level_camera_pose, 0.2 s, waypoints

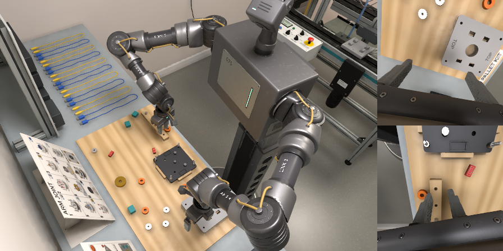R -47 1158 881, 0 100 -1, -63 0 -78, 31. L 112 1094 423, 0 100 0, 73 0 69, 110. Base. Camera 1250, 5 79 62, 100 -7 0
R488789470500600499437500422031 L528774356500600500573500569110 B500500500

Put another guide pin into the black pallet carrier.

R481789481500600500430500428031
